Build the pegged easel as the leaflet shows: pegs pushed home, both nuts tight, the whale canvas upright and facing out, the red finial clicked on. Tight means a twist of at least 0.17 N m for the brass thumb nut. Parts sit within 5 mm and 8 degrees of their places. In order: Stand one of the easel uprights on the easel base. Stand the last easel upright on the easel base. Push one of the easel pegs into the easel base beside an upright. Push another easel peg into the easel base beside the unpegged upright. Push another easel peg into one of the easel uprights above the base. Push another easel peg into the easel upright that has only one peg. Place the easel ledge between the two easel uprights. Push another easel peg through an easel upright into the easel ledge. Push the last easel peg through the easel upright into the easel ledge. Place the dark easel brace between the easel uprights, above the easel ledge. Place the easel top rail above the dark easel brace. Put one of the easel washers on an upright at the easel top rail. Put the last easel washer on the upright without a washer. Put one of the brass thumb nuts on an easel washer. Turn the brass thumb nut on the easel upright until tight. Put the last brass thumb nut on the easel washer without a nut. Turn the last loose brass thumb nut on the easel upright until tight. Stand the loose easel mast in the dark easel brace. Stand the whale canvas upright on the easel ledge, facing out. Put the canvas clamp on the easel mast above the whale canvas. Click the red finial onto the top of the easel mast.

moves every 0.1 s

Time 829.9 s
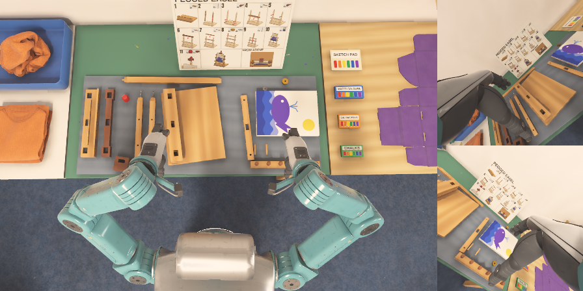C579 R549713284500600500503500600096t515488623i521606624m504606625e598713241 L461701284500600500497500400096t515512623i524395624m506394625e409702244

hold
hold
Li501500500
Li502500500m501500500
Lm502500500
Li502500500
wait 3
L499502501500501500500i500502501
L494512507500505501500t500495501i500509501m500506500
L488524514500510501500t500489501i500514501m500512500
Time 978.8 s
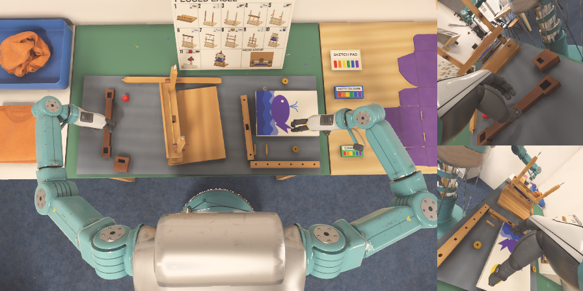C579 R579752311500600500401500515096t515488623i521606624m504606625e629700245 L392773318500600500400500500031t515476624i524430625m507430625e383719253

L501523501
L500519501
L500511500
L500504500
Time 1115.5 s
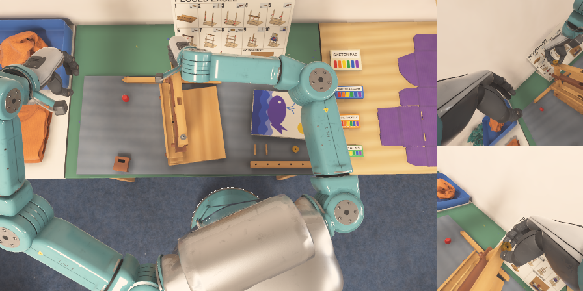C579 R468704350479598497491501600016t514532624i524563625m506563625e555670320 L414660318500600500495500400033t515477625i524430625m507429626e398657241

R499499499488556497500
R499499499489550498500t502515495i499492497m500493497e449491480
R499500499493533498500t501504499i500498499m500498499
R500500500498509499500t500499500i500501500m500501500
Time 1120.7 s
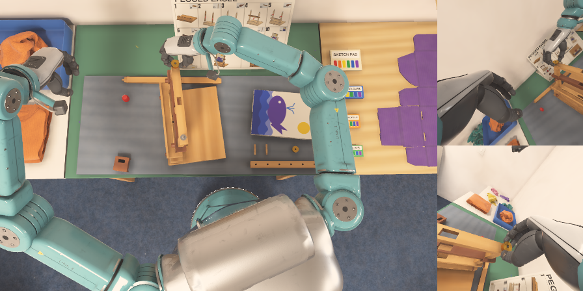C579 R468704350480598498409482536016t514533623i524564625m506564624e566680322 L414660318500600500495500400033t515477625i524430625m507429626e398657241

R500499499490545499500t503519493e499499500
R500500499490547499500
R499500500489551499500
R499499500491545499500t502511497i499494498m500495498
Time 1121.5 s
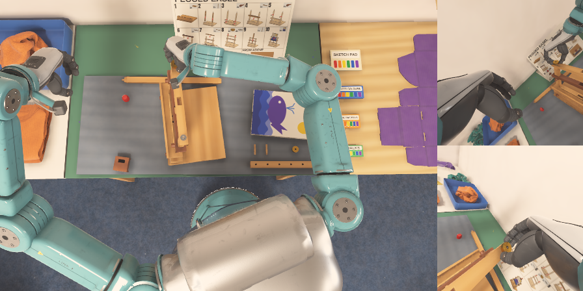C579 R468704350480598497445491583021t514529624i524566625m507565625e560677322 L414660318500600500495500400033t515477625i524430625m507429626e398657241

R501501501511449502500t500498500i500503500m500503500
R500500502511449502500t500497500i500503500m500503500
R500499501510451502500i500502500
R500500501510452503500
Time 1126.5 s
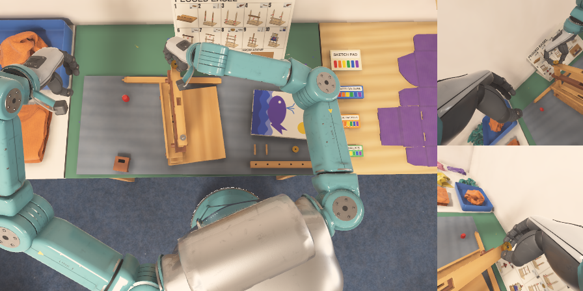C579 R468704350479598497449492585016t514532624i524563625m506563625e561682322 L414660318500600500495500400033t515477625i524430625m507429626e398657241

R499500500495526499500
Rt508529487
hold
hold
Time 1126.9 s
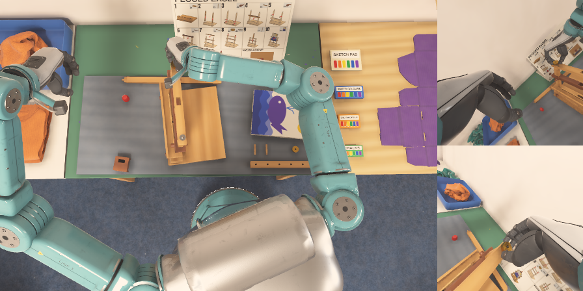C579 R468704350479598498463494593015t513533623i524564625m506562624e557680321 L414660318500600500495500400033t515477625i524430625m507429626e398657241

hold
R499500500499502500500
R500500500499504500500t509529488i497483494m500487495
R500500500499506500500
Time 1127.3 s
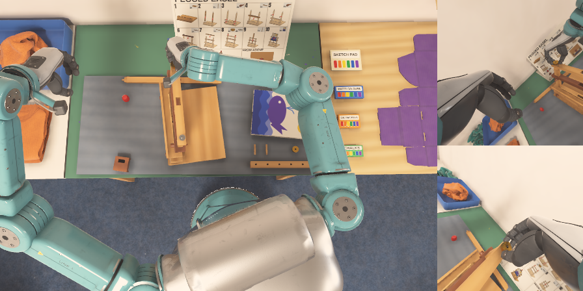C579 R468704350479598497466495594015t513533623i524564625m506562624e556680321 L414660318500600500495500400033t515477625i524430625m507429626e398657241

R499500500499506500500
R499500500498506500500
R500500500498505499500t510528488i497484494
R500500500499505499500
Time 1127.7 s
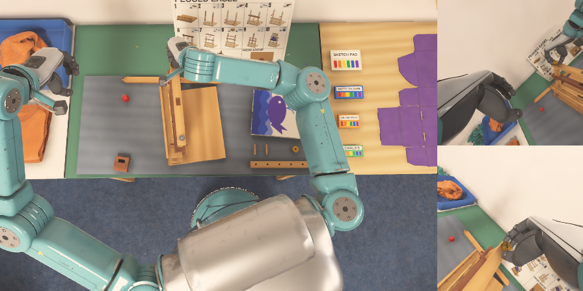C579 R468704350480598497473498596015t513533624i524564625m507562625e554680321 L414660318500600500495500400033t515477625i524430625m507429626e398657241

R500500500499505500500
R499500500499506500500t510527489m499489495
R499500500499506500500
R499500500499506500500
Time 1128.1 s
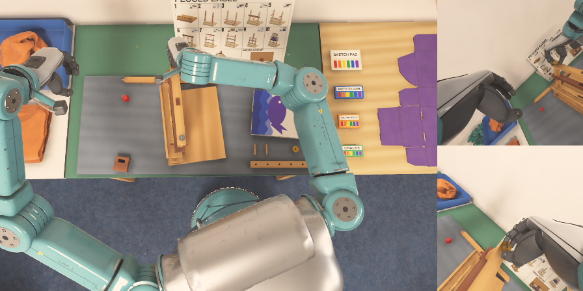C579 R467704350479598497480498598015t513532624i524564625m507562625e553679320 L414660318500600500495500400033t515477625i524430625m507429626e398657241

R500500501499505500500
hold
hold
Rt511527489
hold
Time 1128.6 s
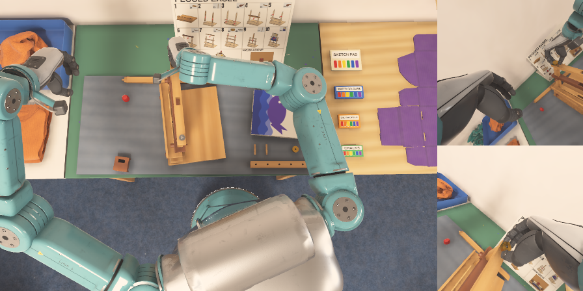C579 R467704350479598497484499599015t513532624i524564625m506562624e552679320 L414660318500600500495500400033t515477625i524430625m507429626e398657241

hold
R500500500499503499500
R500500500499505499500
R499500500499506500500
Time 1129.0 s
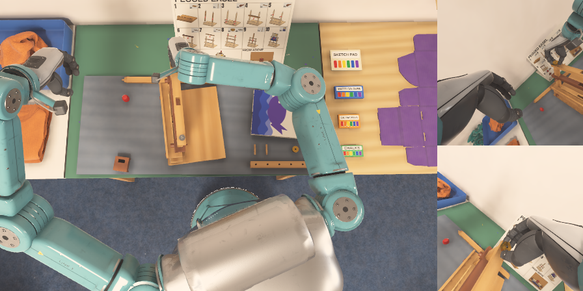C579 R467704350480598497487500599016t515532624i524564625m506562624e551679320 L414660318500600500495500400033t515477625i524430625m507429626e398657241

R500500500499506500500
R500500500498506500500t508528488m499488495e496495499
R500500500499505500500
Rt507529487
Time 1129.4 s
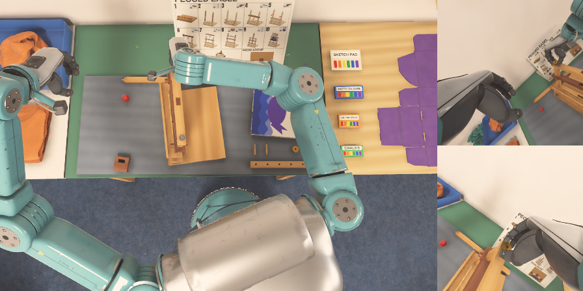C579 R467704350479598497494502600015t518532624i524563625m506562624e549677320 L414660318500600500495500400033t515477625i524430625m507429626e398657241

R500500500
hold
hold
R500500500500499500500t503516495i498492497m500493497
R500500500501495500500t500499500i500499500m500499500
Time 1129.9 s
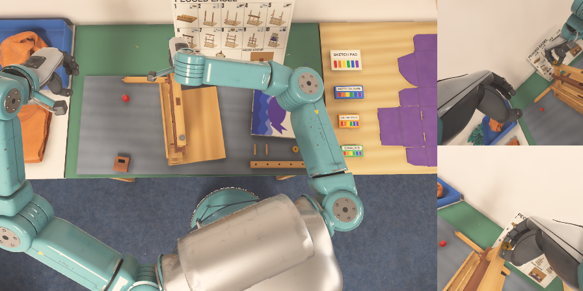C579 R467704350479598497494501600015t517532624i524563625m506562625e549677320 L414660318500600500495500400033t515477625i524430625m507429626e398657241

R500500500504481500500i500501500m500501500
R500501500507467501500t501499500i500502500m500502500
R501501500508459501500t501499500i500502500m500503500
R501500501508460502500t500498500i500502500m500503500
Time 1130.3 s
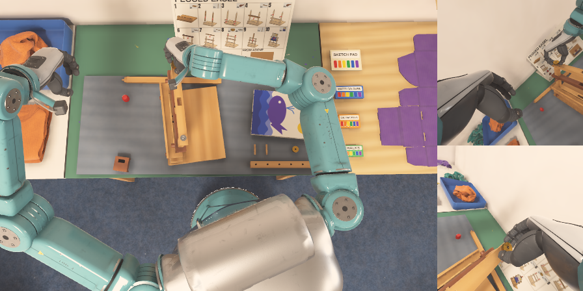C579 R467704350480598497448492585021t518529624i524566625m506565625e558681322 L414660318500600500495500400033t515477625i524430625m507429626e398657241

R501500501505475502500t498494500i500505500m500506500
R501500500502490501500t497494500i500504500m501504500
Rt497496500
R500500500
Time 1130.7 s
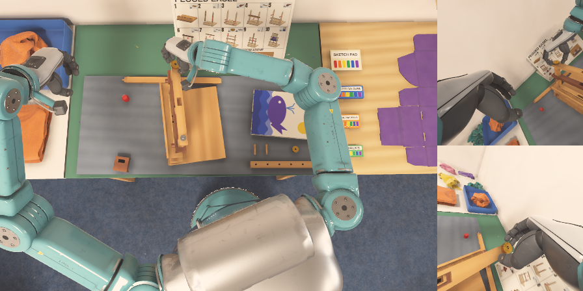C579 R468704350479598497436488576031t515523624i524570625m507569625e563683322 L414660318500600500495500400033t515477625i524430625m507429626e398657241

hold
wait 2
Rt500506500i500495500m500495500
Rt500511500i500489500m500490500
Rt500508498i500497499m500497499
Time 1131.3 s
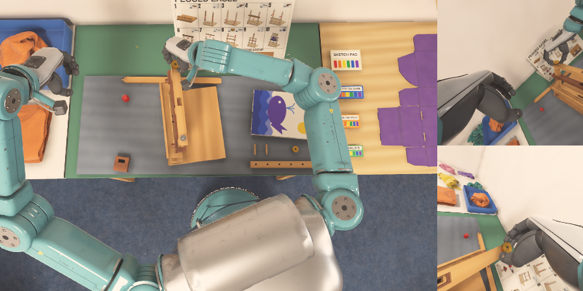C579 R468704350479598497436488576019t515529625i524564626m507564625e562683322 L414660318500600500495500400033t515477625i524430625m507429626e398657241

Rt500501500i500499500m500499500
Rt501508498i499496499m500496499
R500500499t502519494i498489497m499489496
Rt503530488i497484495m499484494
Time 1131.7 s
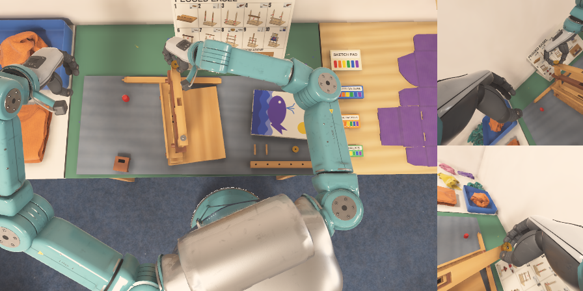C579 R468704350479598497436488576016t516531624i523563625m506563625e562683322 L414660318500600500495500400033t515477625i524430625m507429626e398657241

Rt503530487i498484494m499485493
R500500500500501500500t503529488
R500500500499504500500
R500500500499505500500e498495500
R500500500499506500500
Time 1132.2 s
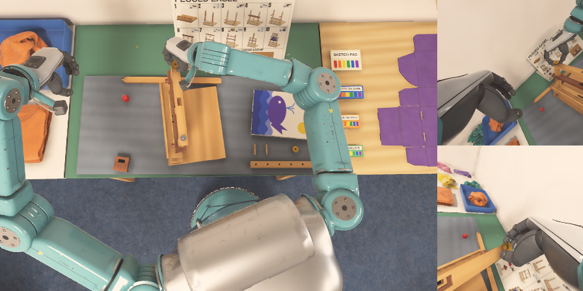C579 R468704350479598497439489579015t515532624i525562625m506562625e562682322 L414660318500600500495500400033t515477625i524430625m507429626e398657241

R500500500499506499500
R500500500499506499500
R500499500499505500500
R500500500498505500500
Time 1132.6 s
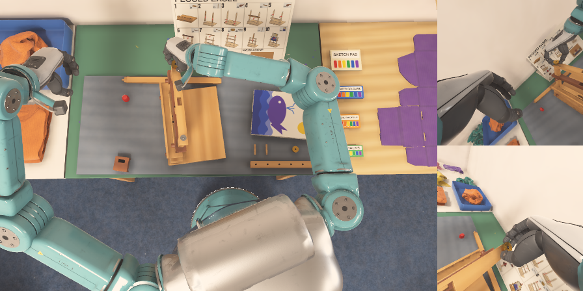C579 R468704350479598498446491584015t514532624i525561625m506563625e561681322 L414660318500600500495500400033t515477625i524430625m507429626e398657241

R500500500498506500500
R500500500499506500500
R500500500499506500500
R500500500499506499500
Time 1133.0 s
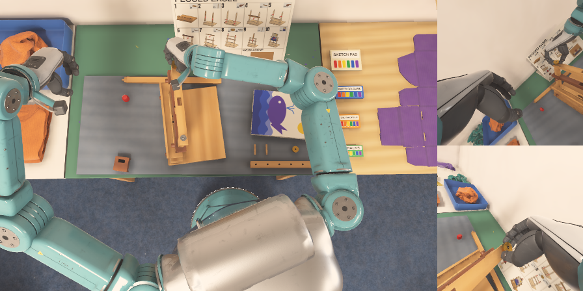C579 R468704350479598497453492588015t513532624i525561625m506563625e559681322 L414660318500600500495500400033t515477625i524430625m507429626e398657241

R500500500499506499500
R500500500499506500500t508528488i496487495
R500500500498506500500
R501500500498506500500
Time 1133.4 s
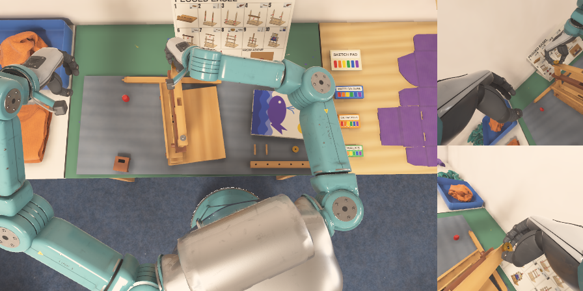C579 R467704349479598497461494592015t512532623i524561625m506563625e558680321 L414660318500600500495500400033t515477625i524430625m507429626e398657241

R501500501499506500500
R501500500499506500500t510529488i498486495
R500500500499505499500
hold
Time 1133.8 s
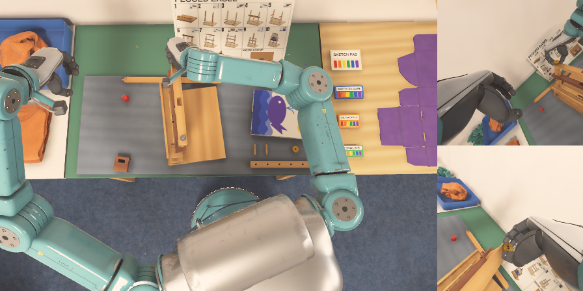C579 R467704350479598497468496594015t511532623i525561625m506563625e556680321 L414660318500600500495500400033t515477625i524430625m507429626e398657241

hold
R501500500499503500500t511528488
R501500500499505500500
R500500501499505500500t511527489i496487495
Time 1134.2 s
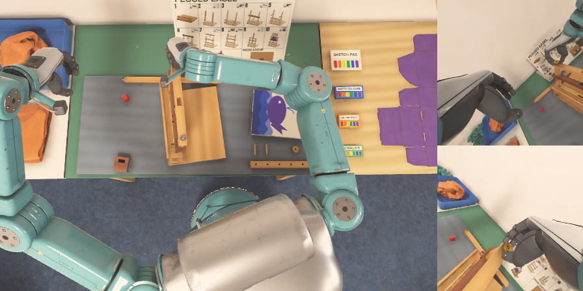C579 R467704350479598497471497596015t512532623i525561625m506563625e555680321 L414660318500600500495500400033t515477625i524430625m507429626e398657241

R500500500499505500500
hold
hold
R501500500500499500500t509521493i498490497m499489496
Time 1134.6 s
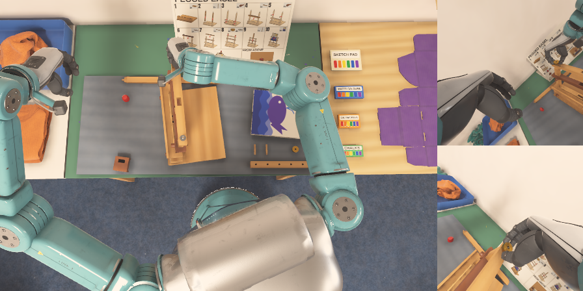C579 R467704350479598497475497597015t512532624i524561625m506563625e554679321 L414660318500600500495500400033t515477625i524430625m507429626e398657241

R501500500501495500500t503507498i499497499m500496499
R501500500504481501500t500499500i500501500m500501500
R501500500507467501500t500499500e523505504
R501500500508459501500t500498500i500501500m500502500
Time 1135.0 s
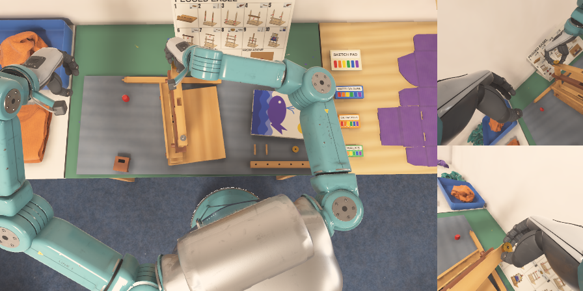C579 R468704350479598497451492587019t512530624i524563625m506565625e560681322 L414660318500600500495500400033t515477625i524430625m507429626e398657241

R501500500508460501500t499498500i500501500m500502500
R500500500506474502500t500494500i500505500m500506500
Rt501495500i499506500
Rt502496500m500503500
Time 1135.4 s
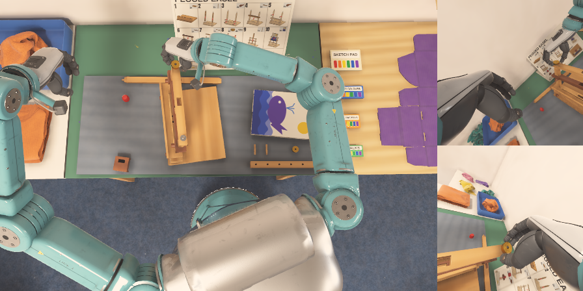C579 R468704350479598498422485561028t512525624i524568625m506570625e565684322 L414660318500600500495500400033t515477625i524430625m507429626e398657241

Rt502499500i500502500
Rt502500500
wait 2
Rt501505500i500494500m500495500
Rt501510500i500489500m500489500
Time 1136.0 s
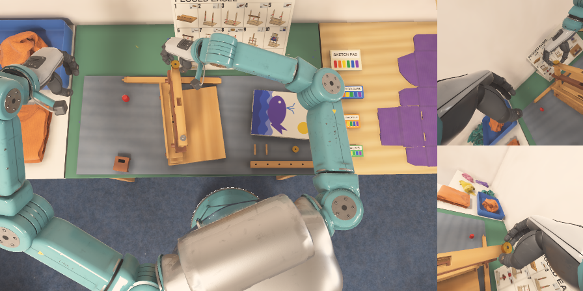C579 R468704350479598498423485562026t515526624i524567625m506568625e565684322 L414660318500600500495500400033t515477625i524430625m507429626e398657241

Rt501506499i499497499m500497499
Rt500499501i500499500m500499500
Rt500507498i499495498m500496498
Rt502519494i498488497m500489496
Rt503530487i497483494m499484493
Rt503529488
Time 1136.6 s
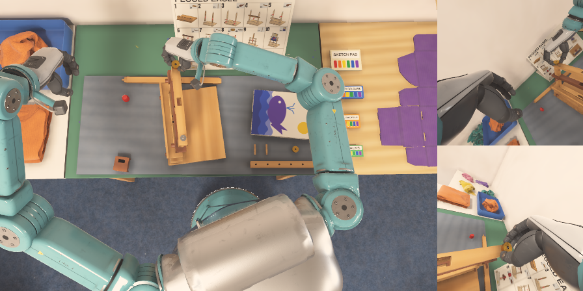C579 R468704350479598498423485562016t515531623i523562625m506563625e565684322 L414660318500600500495500400033t515477625i524430625m507429626e398657241

R500500500499501500500
R501500500499503499500
R501500500499505499500
R500500500499506500500
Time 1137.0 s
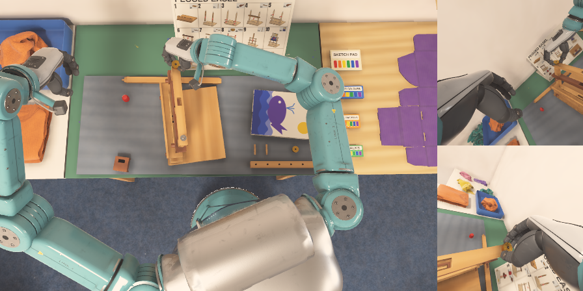C579 R468704349479598497425486564016t514532623i523562625m505563625e565683322 L414660318500600500495500400033t515477625i524430625m507429626e398657241

R500500501499506500500
R500500501499506500500
R500500500499506499500
R501500500498506499500
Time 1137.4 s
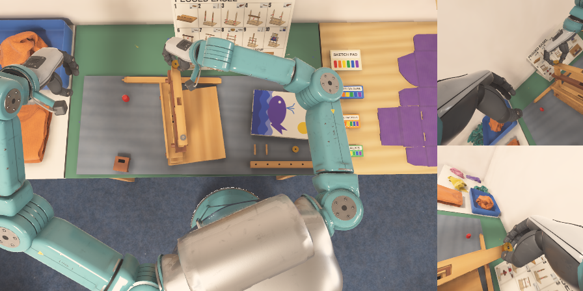C579 R468704350479598498430487571015t512532623i523562625m505563625e564683322 L414660318500600500495500400033t515477625i524430625m507429626e398657241

R501500500498506500500t507528489
R501500501499506500500
R500500501499506500500
R500500500499506500500t509528488m500485493
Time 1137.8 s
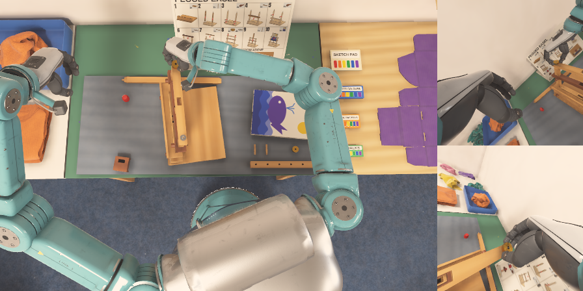C579 R467704350479598497436488576016t511532623i523561625m505563625e563682322 L414660318500600500495500400033t515477625i524430625m507429626e398657241

R501500500498507499500
R501500500498507499500
R501500501499506500500
R501500501499506500500
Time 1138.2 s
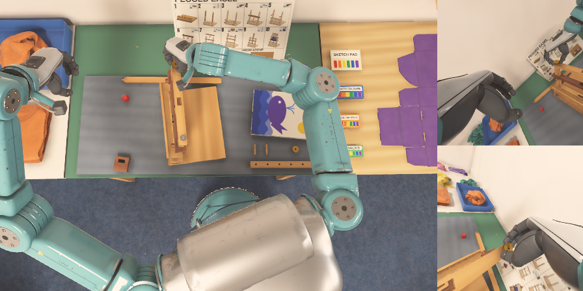C579 R467704349479598497443490582015t515532623i523561624m506564625e561682322 L414660318500600500495500400033t515477625i524430625m507429626e398657241

R501500501499506500500
R501500501499506499500
R501500501499505499500
hold
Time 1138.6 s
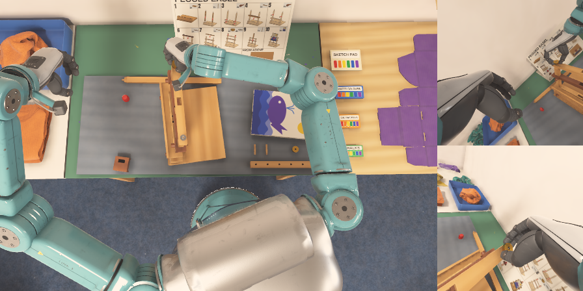C579 R467704349479598497449491586015t514532623i523560624m506564625e560681322 L414660318500600500495500400033t515477625i524430625m507429626e398657241

R502500501
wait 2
Rt505521492i498490497m500487495
Rt502507498i499497499m500495499
Rt500499500i500501500m500501500
Rt500499500i500501500
Rt500499500i500502500m500502500
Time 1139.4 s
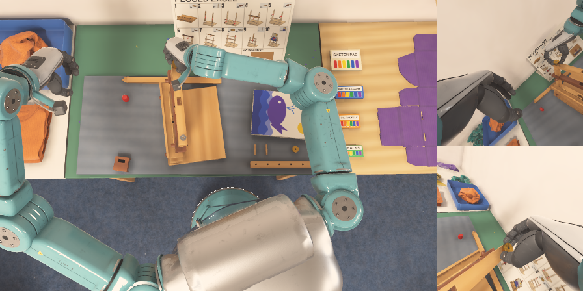C579 R467704349479598497450492586019t514530624i524562625m506566625e560681322 L414660318500600500495500400033t515477625i524430625m507429626e398657241

Rt500498500i500502500m500502500
Rt500494500i500505500m500505500
Rt501492500i500507500
Rt501495500
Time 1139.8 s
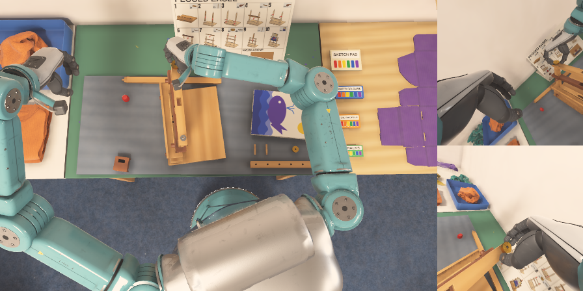C579 R468704350480598497450492586029t514525624i524568625m506570625e560681322 L414660318500600500495500400033t515477625i524430625m507429626e398657241

hold
R500498500i500501500
R503488500t501500501
R507479500499498501500e505487501
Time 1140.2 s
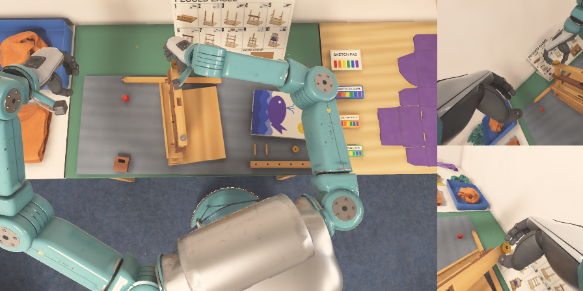C579 R468702350480598497450492586033t515523624i524571625m506571625e560680322 L414660318500600500495500400033t515477625i524430625m507429626e398657241

R520481497496493501500
R532490494493487501500
R540504491492484501500
R542517489492483501500
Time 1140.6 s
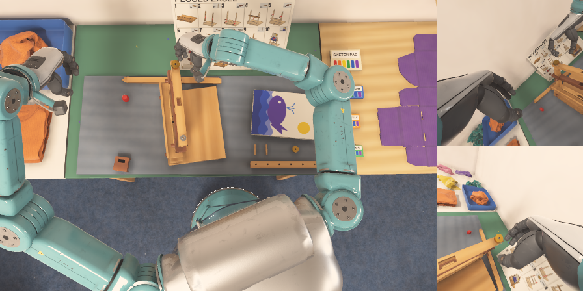C579 R480698347479597487437497578033t515523625i524571625m506571625e572680322 L414660318500600500495500400033t515477625i524430625m507429626e398657241

R542526487493482501500
R541530485494481501500
R541533484494481500500
R540534483495481500500
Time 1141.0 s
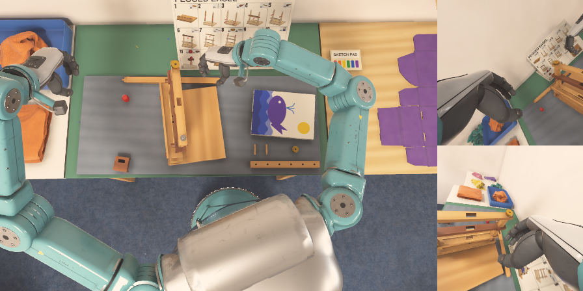C579 R497710341483595474419502559033t515523625i524571625m506571625e590690319 L414660318500600500495500400033t515477625i524430625m507429626e398657241

R540534482497482500500
R539534481498482501500
R540534480498482501500e534510481
R539534479499482500500
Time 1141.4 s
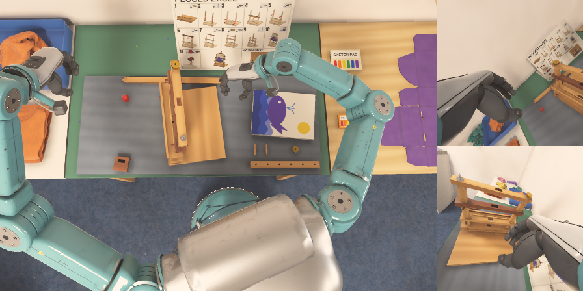C579 R514724332490594468407502536033t515523625i524571625m506571625e605696311 L414660318500600500495500400033t515477625i524430625m507429626e398657241

R539533479501482500500
R539533479502482501500
R540532479503483501500
R540532478504483501500
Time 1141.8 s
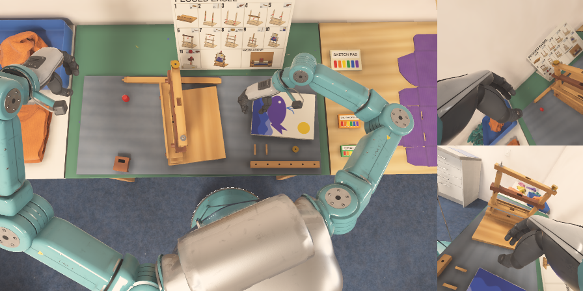C579 R530737324497595469401500512033t515523625i524571625m506571625e617698302 L414660318500600500495500400033t515477625i524430625m507429626e398657241

R540531478505483501500
R540531477505482501500
R540531477506483501500
R540531477507483501500
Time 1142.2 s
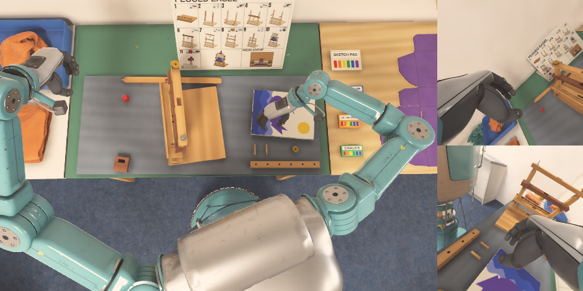C579 R547751314501597476401498487033t515523625i524571625m506571625e628695292 L414660318500600500495500400033t515477625i524430625m507429626e398657241

R540530478508483502500
R539530478509483503500
R538529478510484503500
R536529479510484502500
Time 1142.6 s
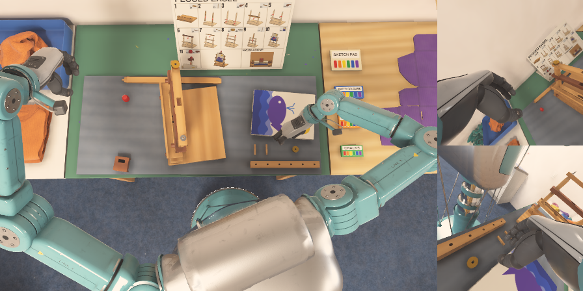C579 R564763305502599490407498464033t515523625i524571625m506571625e635687283 L414660318500600500495500400033t515477625i524430625m507429626e398657241

R531526483509486502500
R523522487507489502500
R513513493504493502500
R505505497
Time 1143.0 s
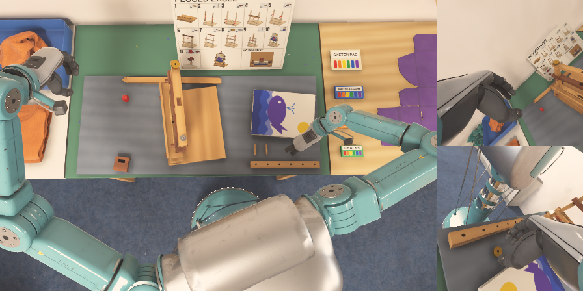C579 R573772300500600500414500450033t515523625i524571625m506571625e637682280 L414660318500600500495500400033t515477625i524430625m507429626e398657241

hold
hold
R499509500500500499500
R499519500
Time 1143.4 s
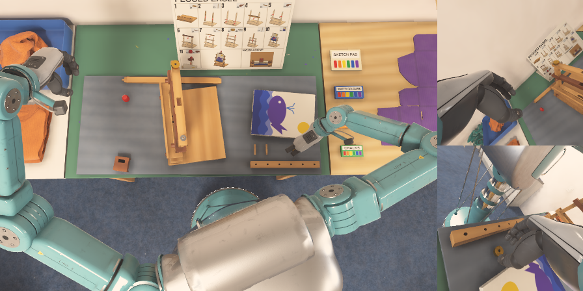C579 R574774300500600500414500449033t515523625i524571625m506571625e637683280 L414660318500600500495500400033t515477625i524430625m507429626e398657241

R499522500500501499500
R500519500
R500511500
hold
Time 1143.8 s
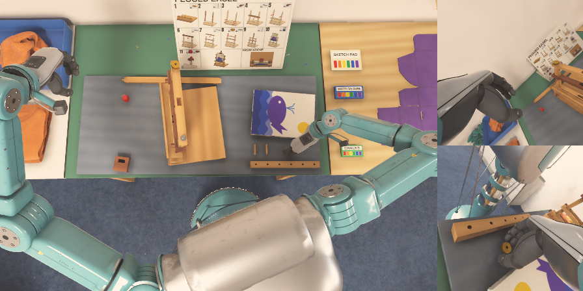C579 R573781300500600500413500450033t515523625i524571625m506571625e636688281 L414660318500600500495500400033t515477625i524430625m507429626e398657241

hold
Rt500504500i500498500m501497500
Rt500506500i500496500m501495500
hold
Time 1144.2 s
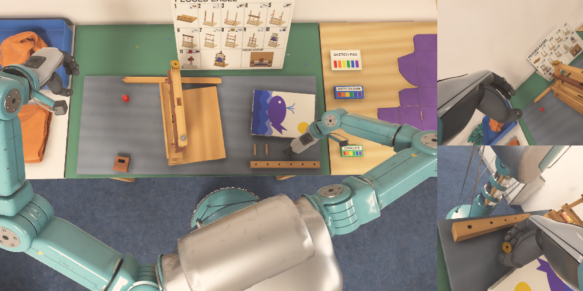C579 R573781300501600500413501450027t516526625i524568625m507568625e636688281 L414660318500600500495500400033t515477625i524430625m507429626e398657241

Rt500506500i500496500m500495500
Rt500505500i500496500m500495500
Rt500505500i500496500m500495500
Rt500501499i500496500m500499500
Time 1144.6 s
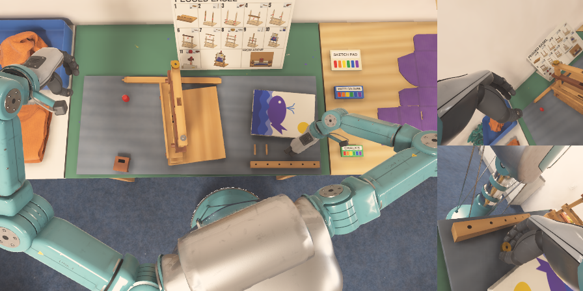C579 R573781300501600500413501450020t516529625i524565625m507563626e636688281 L414660318500600500495500400033t515477625i524430625m507429626e398657241

Rt500505499i499500500m500498499
R497494500499499502500t500511497i499497499m499496498
R492481500498497506500t501517495i499495498m499493497
R484470500497494510500t501517495i499493498m499492497
